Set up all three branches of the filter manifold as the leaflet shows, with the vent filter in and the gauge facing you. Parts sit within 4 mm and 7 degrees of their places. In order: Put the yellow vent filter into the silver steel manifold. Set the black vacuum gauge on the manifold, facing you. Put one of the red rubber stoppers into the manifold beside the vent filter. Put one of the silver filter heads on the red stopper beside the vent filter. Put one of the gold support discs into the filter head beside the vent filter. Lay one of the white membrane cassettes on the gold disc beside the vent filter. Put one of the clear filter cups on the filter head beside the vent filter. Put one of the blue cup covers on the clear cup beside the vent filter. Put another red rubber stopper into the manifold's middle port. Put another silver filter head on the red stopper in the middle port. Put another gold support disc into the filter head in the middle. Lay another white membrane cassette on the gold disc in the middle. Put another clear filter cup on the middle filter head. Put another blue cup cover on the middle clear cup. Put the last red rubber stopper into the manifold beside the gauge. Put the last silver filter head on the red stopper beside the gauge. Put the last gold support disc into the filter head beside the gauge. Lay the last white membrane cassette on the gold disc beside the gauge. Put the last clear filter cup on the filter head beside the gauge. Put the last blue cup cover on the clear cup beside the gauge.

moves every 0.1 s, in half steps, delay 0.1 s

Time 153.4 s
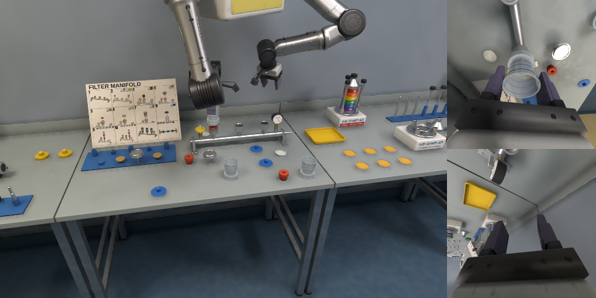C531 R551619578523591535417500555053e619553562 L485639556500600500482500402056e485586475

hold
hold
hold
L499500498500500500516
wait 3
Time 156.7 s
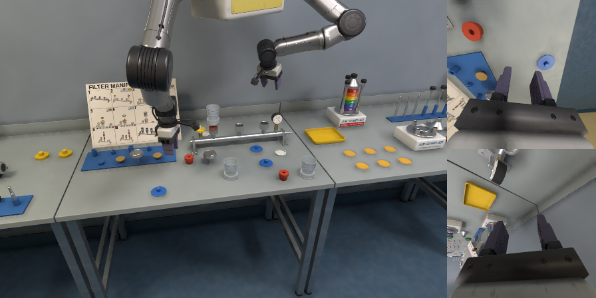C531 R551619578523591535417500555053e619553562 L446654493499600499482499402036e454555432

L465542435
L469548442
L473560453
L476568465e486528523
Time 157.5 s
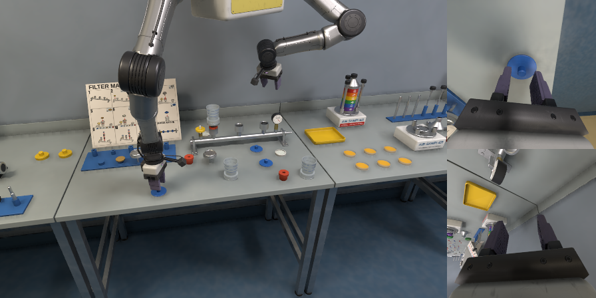C531 R551619578523591535417500555053e619553562 L435679474499600499482499402036e448560437

L498516501
L500504500
hold
hold
L500502500500500500492
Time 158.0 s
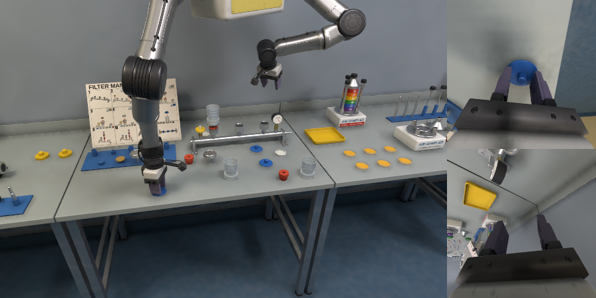C531 R551619578523591535417500555053e619553562 L435682474499600499482499402036e448563440

L500504500500500500464
hold
hold
hold
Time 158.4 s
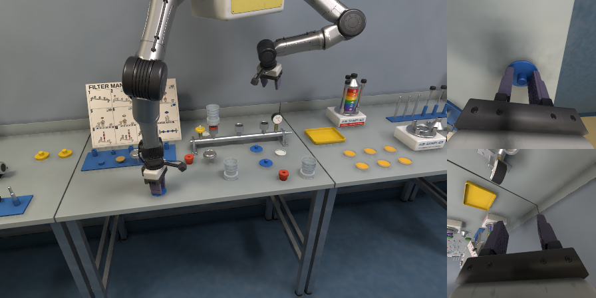C531 R551619578523591535417500555053e619553562 L435683474499600499482499402025e448564440

hold
hold
hold
hold
L500486500
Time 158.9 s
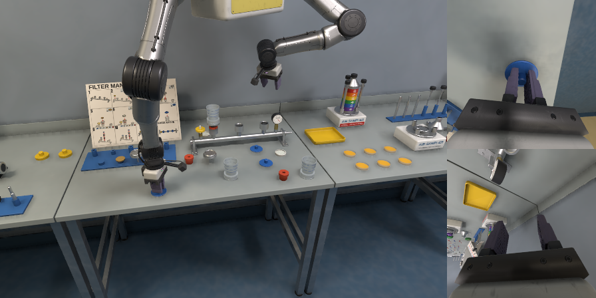C531 R551619578523591535417500555053e619553562 L435683474499600499482499402015e448564440

L501468502
L503448505
L510436513
L518432526
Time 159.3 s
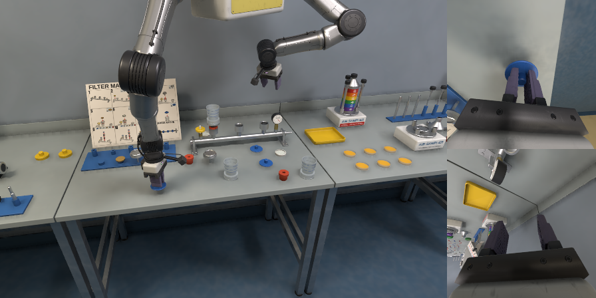C531 R551619578523591535417500555053e619553562 L436674475499600499482499402015e448559436

L526434538
L532438553e512484485
L537444560
L540444562
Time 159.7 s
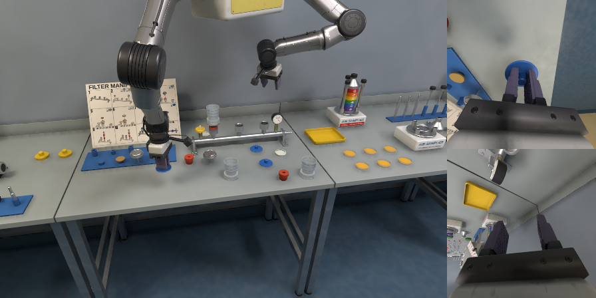C531 R551619578523591535417500555053e619553562 L441660485499600499482499402015e450553431

L542444561
L539442560
L539442563
L540444565
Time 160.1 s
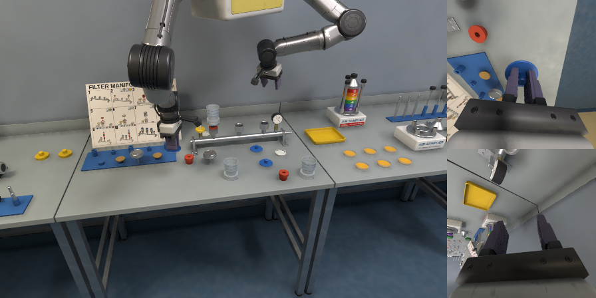C531 R551619578523591535417500555053e619553562 L450647498499600499482499402015e456554431

L542448568e529528520
L542456568
L542464568
L544470572
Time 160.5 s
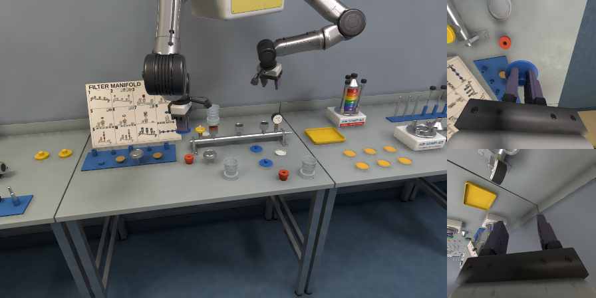C531 R551619578523591535417500555053e619553562 L459636512499600499482499402015e462560435

L544474576
L544478576
L546480575e541548559
L546480575502500499500
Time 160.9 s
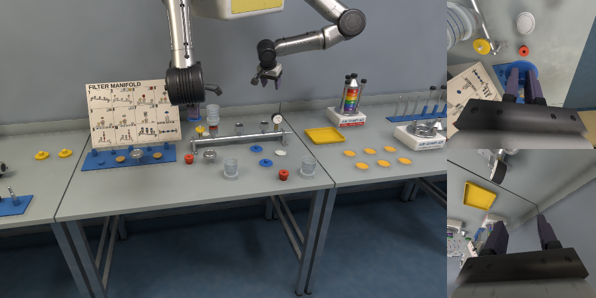C531 R551619578523591535417500555053e619553562 L469631529499600499482499402015e473571447

L544480576
L543484574
L543490574
L538498570e528530569
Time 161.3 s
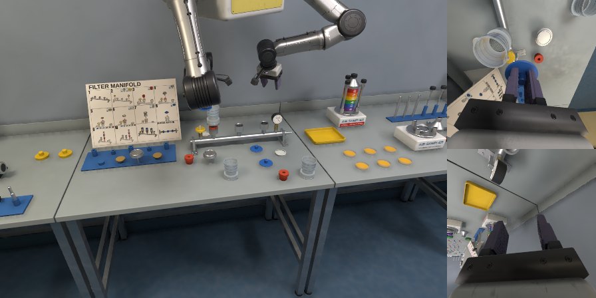C531 R551619578523591535417500555053e619553562 L479627545500600500482500402015e482580461

L534506563
L522514540
L510516517
L502512503
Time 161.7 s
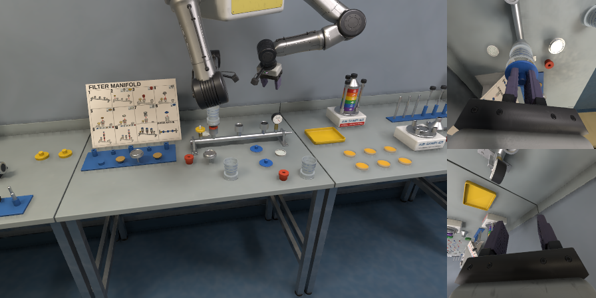C531 R551619578523591535417500555053e619553562 L485629556500600500482500402015e488585474

hold
L500500500
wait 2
L501502497
hold
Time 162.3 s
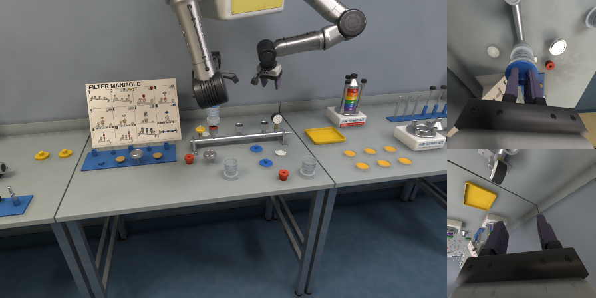C531 R551619578523591535417500555053e619553562 L485630557500600500482500402015e488585475

L499504498
hold
L498504501
L500504500
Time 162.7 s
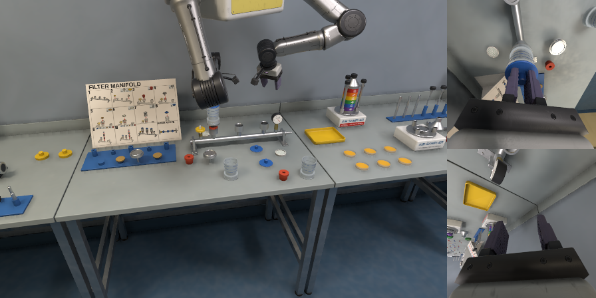C531 R551619578523591535417500555053e619553562 L485631556500600500482500402015e488585474

L500504500
L500504500
L500504500
hold
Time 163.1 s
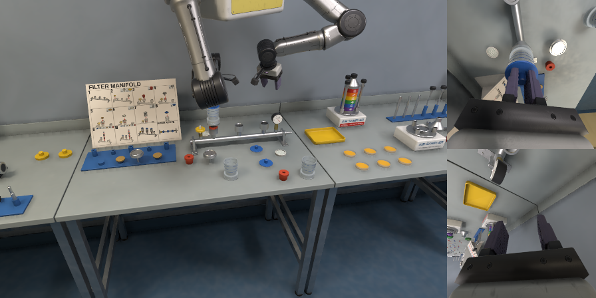C531 R551619578523591535417500555053e619553562 L485632556500600500482500402015e487585474

L500502500
hold
L500502500
L500502500
L500504500
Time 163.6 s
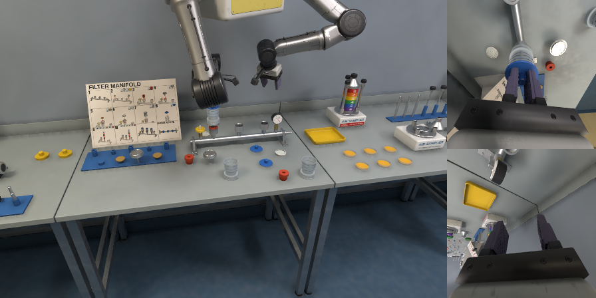C531 R551619578523591535417500555053e619553562 L485632556500600500482500402015e487585474

hold
L500506500
hold
L500500500
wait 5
L500500500500500500519
hold
hold
hold
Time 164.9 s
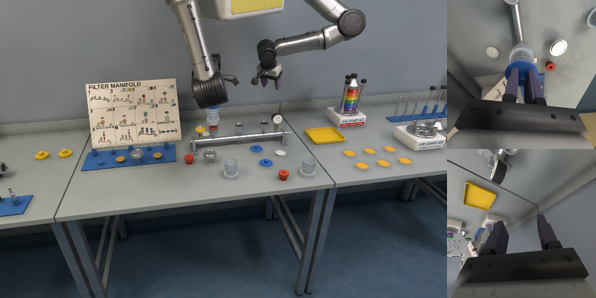C531 R551619578523591535417500555053e619553562 L485632556500600500482500402015e487585474

hold
hold
hold
hold
L500486500500500500524
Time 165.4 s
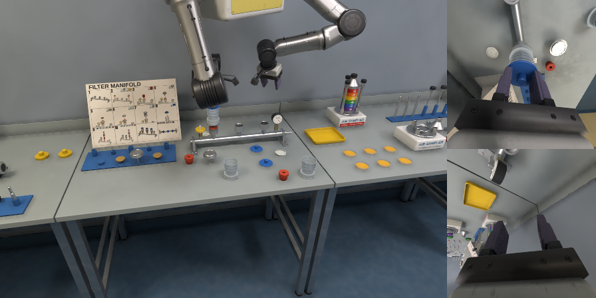C531 R551619578523591535417500555053e619553562 L485632556500600500482500402034e487585474

L498474497
L491470485
L479472470498500501500
L470482455
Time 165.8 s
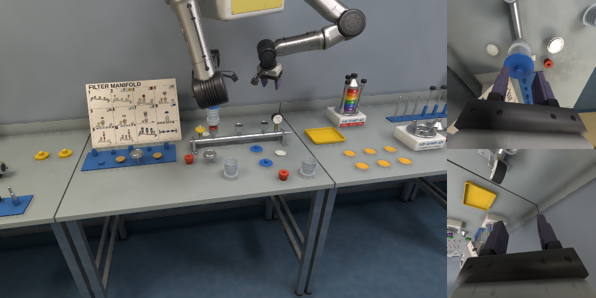C531 R551619578523591535417500555053e619553562 L484627554500600500482500402047e488584473

L462494446
L456504440
L455510438e460474438
L457522442
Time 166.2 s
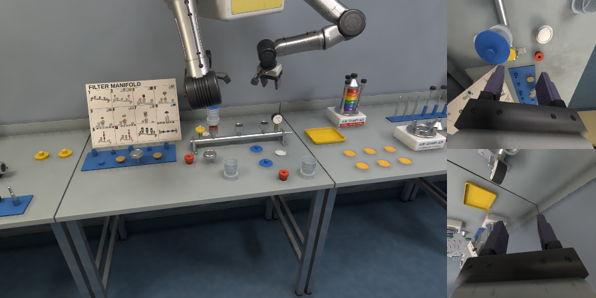C531 R551619578523591535417500555053e619553562 L475626542499600499483499402058e483580463

L461532449
L467546457
L470556462
L470562462
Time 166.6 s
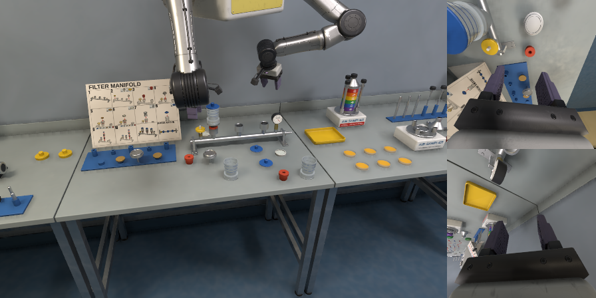C531 R551619578523591535417500555053e619553562 L467634532499600499483499402058e475575452

L471564464e471490483
L475566471
L480568482
L488574491
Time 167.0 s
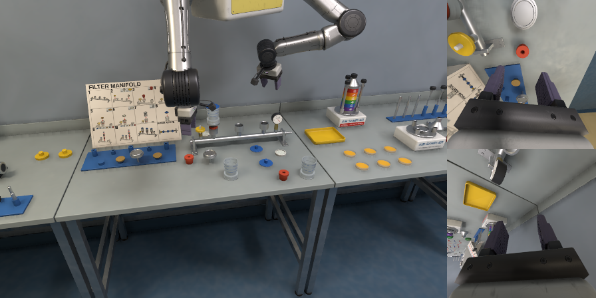C531 R551619578523591535417500555053e619553562 L461649525499600499482499402058e469573449

L492578498
L494578499
L498576497e494520529
L499570498
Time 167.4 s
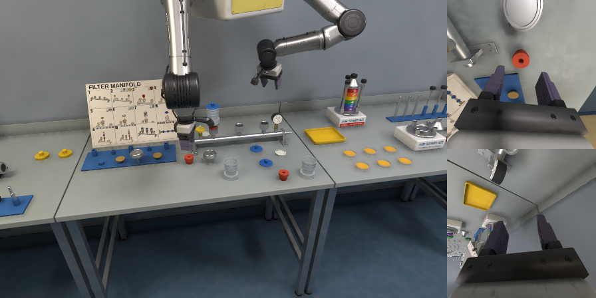C531 R551619578523591535417500555053e619553562 L459666524499600499483499402058e469577454

L497564499
L497548499
L500530500
L500514500
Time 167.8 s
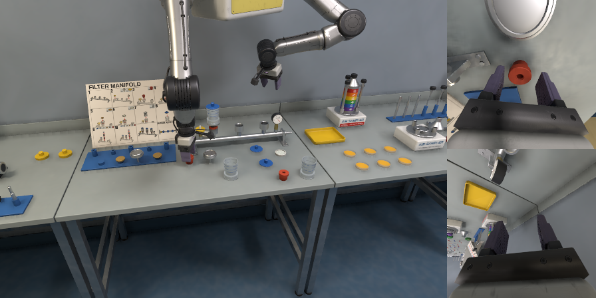C531 R551619578523591535417500555053e619553562 L459678523499600499483499402058e468581460

L500504500
hold
hold
L501502502500498500495
L501502506500498500460
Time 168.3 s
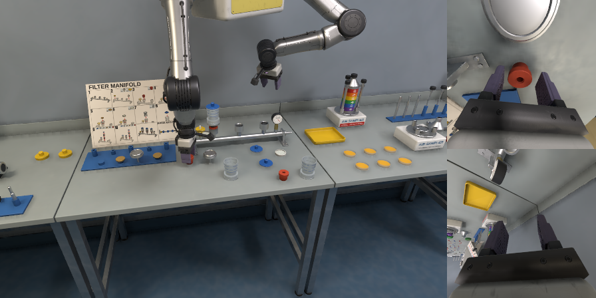C531 R551619578523591535417500555053e619553562 L459680523499600499483499402058e468582461

L501502506500500500460
L501500502500500500460
L500500500500500500460
L500500500500500500460
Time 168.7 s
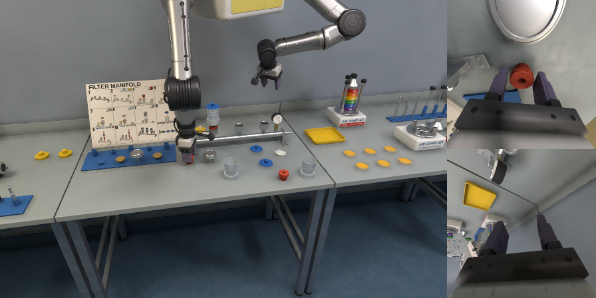C531 R551619578523591535417500555053e619553562 L459680524499600499483499401043e469582462

L500500500500500500461
hold
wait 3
L500486500
L502470499
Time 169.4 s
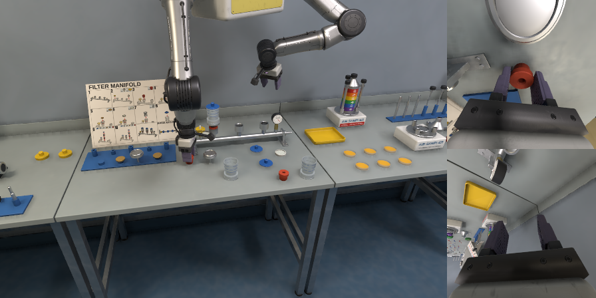C531 R551619578523591535417500555053e619553562 L459680524499600499483499401038e469582462

L504450495500502500500
L507436493e495476461
L512426488
L517424485
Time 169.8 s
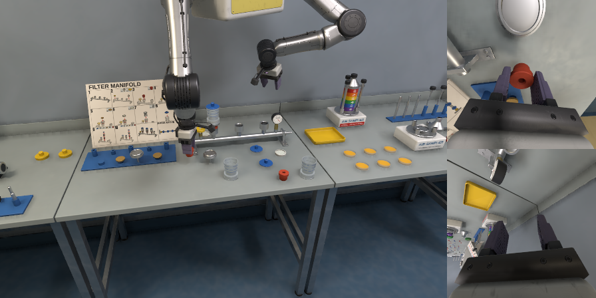C531 R551619578523591535417500555053e619553562 L460668523499600499482499402038e469578456

L523428484
L525438483
L518454484
L512468488
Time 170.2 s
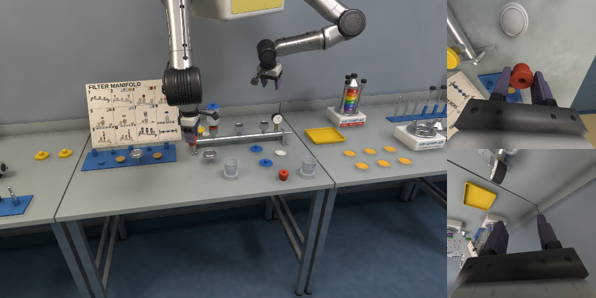C531 R551619578523591535417500555053e619553562 L465653520499600500482499402038e471572447

L504484495
hold
hold
B500499500
B495492500
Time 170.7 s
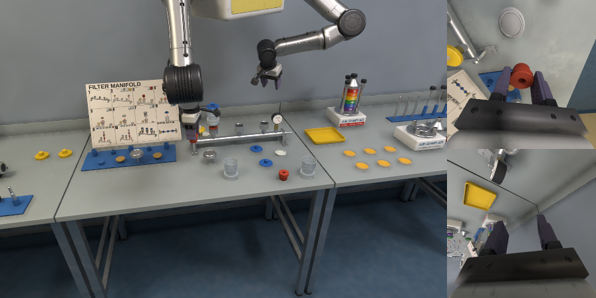C531 R551619578523591535417500555053e619553562 L466650518499600499482499402038e472569445

L501500502 B486480500
B477468500
B474462500
B476464500
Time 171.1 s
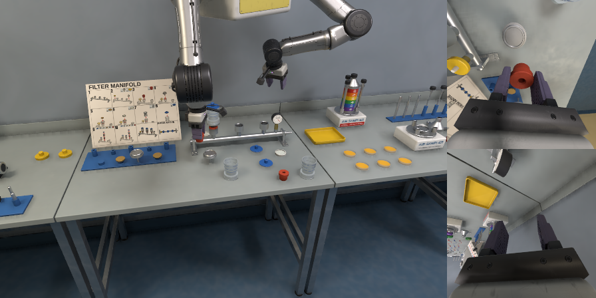C531 R560619579523591535417500555053e628553563 L475650520499600499482499402038e481569446

B482475500
B492489500
hold
L491498501502500499500
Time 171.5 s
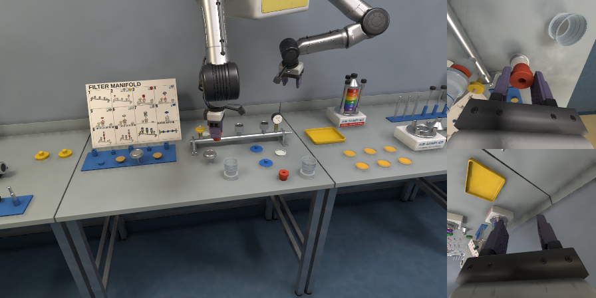C531 R575619582524591535417500555053e642553566 L490650522499600499482499402038e495569449

hold
hold
hold
hold
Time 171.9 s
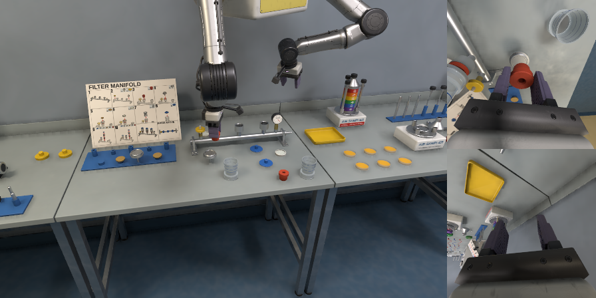C531 R574619582523591535417500555053e641553566 L488650522500600500482500402038e494569448

hold
L512498509
L529496517
L550492528
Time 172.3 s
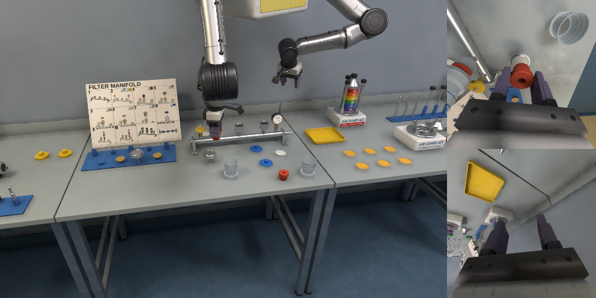C531 R574619582523591535417500555053e641553566 L490649524500600500482500402038e495569449

L567490536
L571490548
L570490556e552520543
L559490565
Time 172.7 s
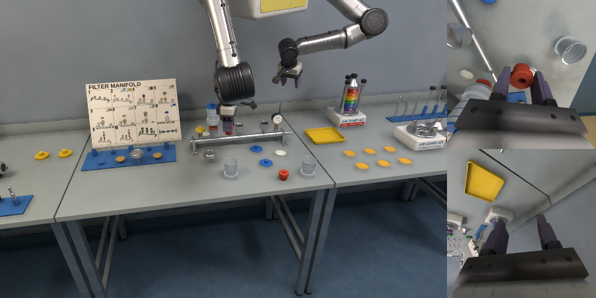C531 R574619582523591535417500555053e641553566 L504647532500600500482500402038e506572454

L544492572
L534498582
L525504586
L517510581e514532576
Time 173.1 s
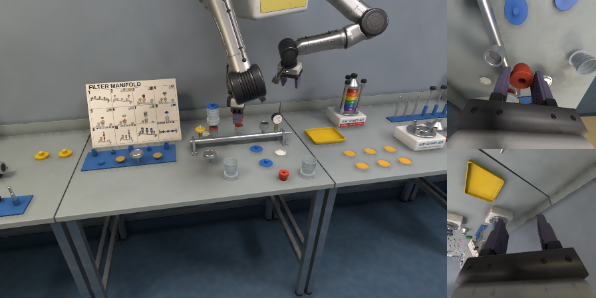C531 R574619582523591535417500555053e641553566 L513647549500600500482500402038e515578468

L511516568
L505522542
L500522519
L498514504
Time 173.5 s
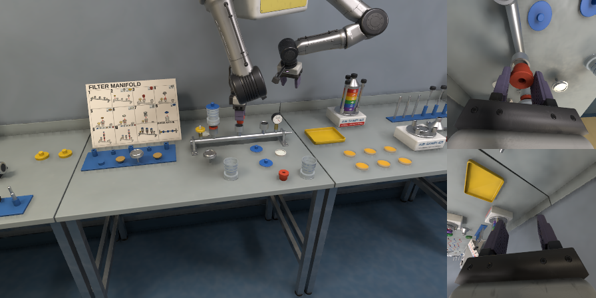C531 R574619582523591535417500555053e641553566 L515651561500600500482500402038e517584481

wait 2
L500500500
hold
L498502501
L495502503
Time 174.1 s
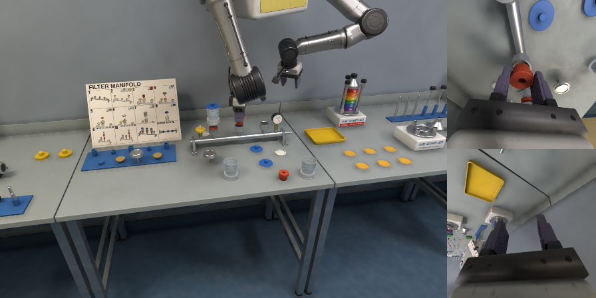C531 R574619582523591535417500555053e642553566 L515652561500600500482500402038e517584482

L494504501
L497506499
L502508499
L502508499
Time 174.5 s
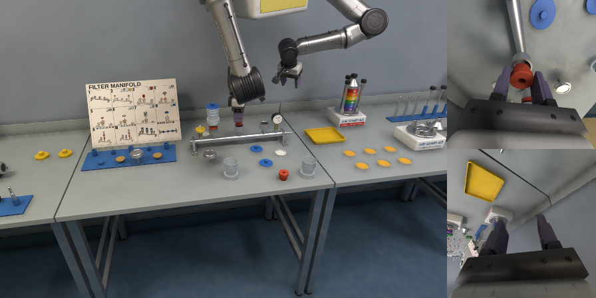C531 R574619582523591535417500555053e642553566 L514653562500600500482500402038e516584483

L500508500
L497508499
L500508500
L500508500
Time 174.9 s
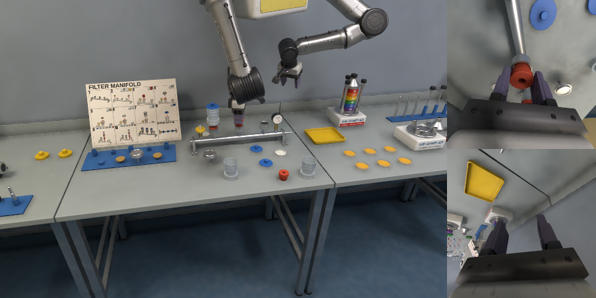C531 R574619582523591535417500555053e642553566 L514655562500600500482500402038e516585483

L500508500
L500508500
L500508500
L500508500
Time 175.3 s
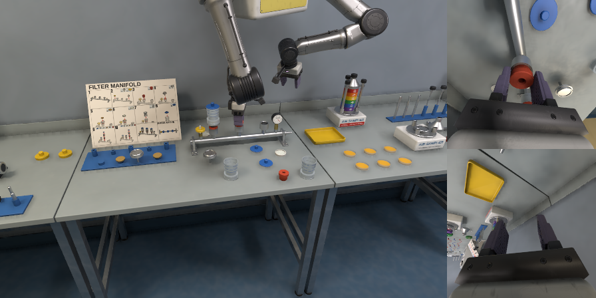C531 R574619582523591535417500555053e642553566 L514656562500600500482500402038e516585484

L500508500
L500508500
L500506500
L500504500
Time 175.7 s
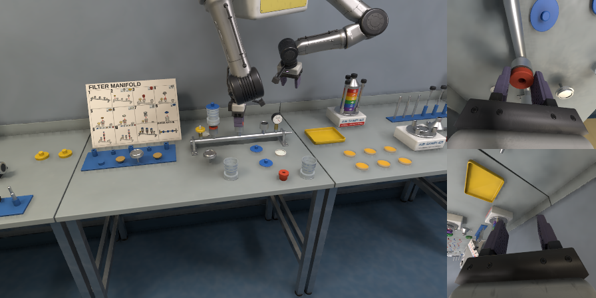C531 R574619582523591535417500555053e642553566 L514658562500600500482500402038e516585484

hold
L498502501
L498504501
hold
L500506500
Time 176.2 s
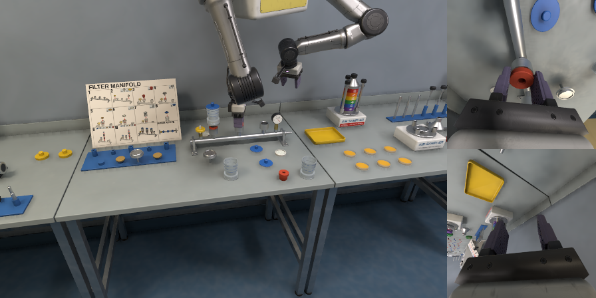C531 R574619582523591535417500555053e642553566 L514659562500600500482500402038e515585485

L498506501500500500500
L500500500
L498500501
hold
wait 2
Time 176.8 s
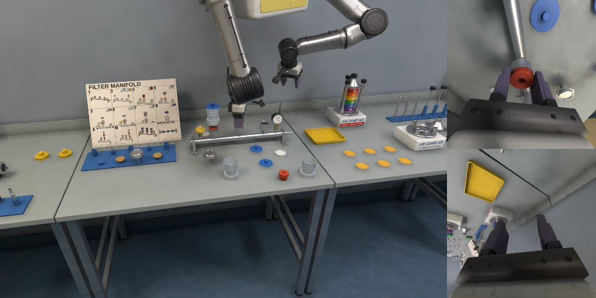C531 R574619582523591535417500555053e642553566 L514659562500600499483499402038e516585485

hold
hold
hold
hold
hold
hold
L498498501
hold
L497498499
hold
hold
hold
hold
L498500501
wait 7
L498500501500500500514
hold
hold
hold
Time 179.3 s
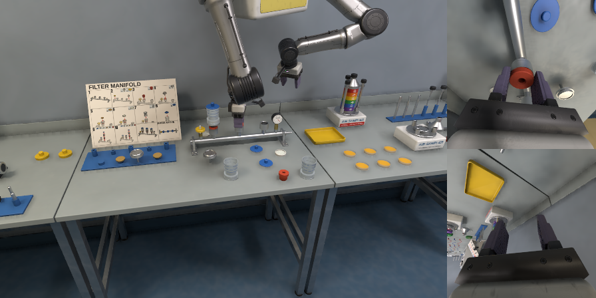C531 R574619582523591535417500555053e642553566 L514659562500600499483499402044e516585485

hold
L502500499
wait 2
L500484500
L498468497
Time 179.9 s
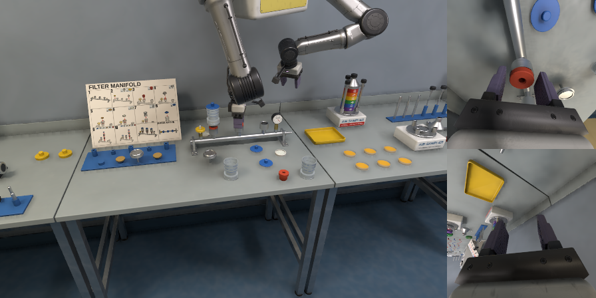C531 R574619582523591535417500555053e642553566 L514659562500600499483499402052e516585485

L495464484
L495468468
L491476447
L488482427501500502534
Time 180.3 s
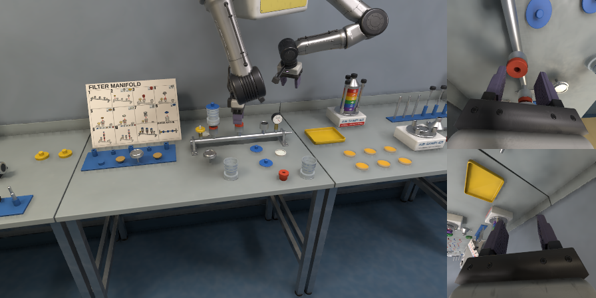C531 R574619582523591535417500555053e642553566 L514652558500600499483499402052e517583480

L484488413
L480494409e470464420
L465498420
L452500433
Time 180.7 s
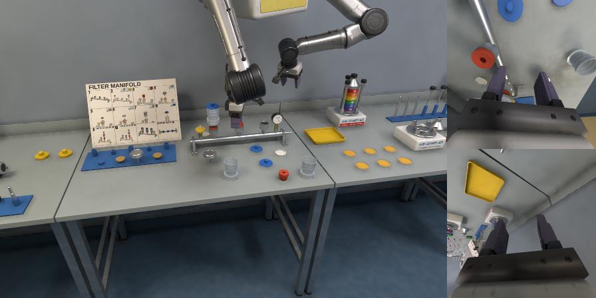C531 R574619582523591535417500555053e642553566 L510649541499600500483500402054e513576463

L437502447
L425504459
L416506467
L411506470e432494476
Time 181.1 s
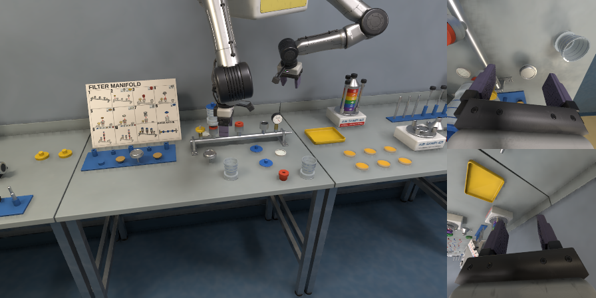C531 R574619582523591535417500555053e642553566 L497649528499600500483500402086e503572453

L411506473
L410506476
L410508480
L407510487
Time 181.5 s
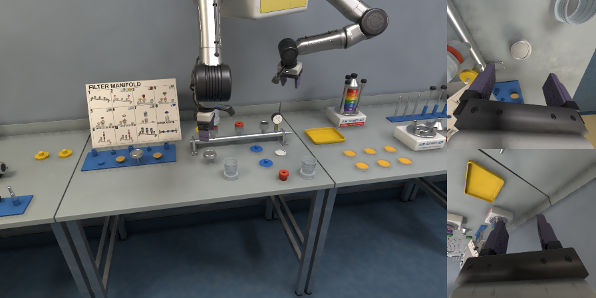C531 R574619582523591535417500555053e642553566 L477651522499600500483500402086e489570449

L405510498
L405508502
L405508502
L405510502
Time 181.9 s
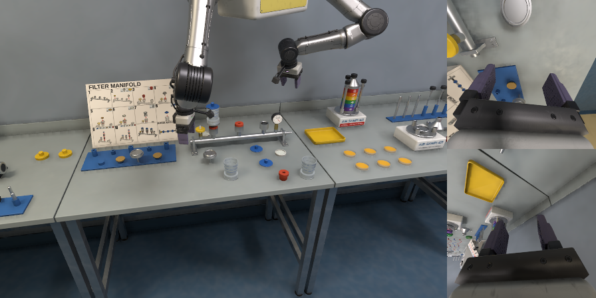C531 R574619582523591535417500555053e642553566 L457653521499600500483500402086e475570450

L406510504
L406508504
L408506503
L408506503
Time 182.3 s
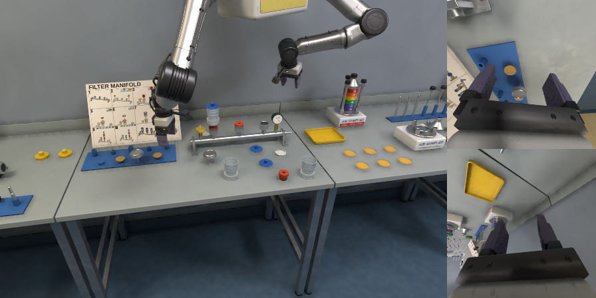C531 R574619582523591535417500555053e642553566 L436655522499600500483500402086e463571454

L407508505
L410514506
L419528505
L429542503
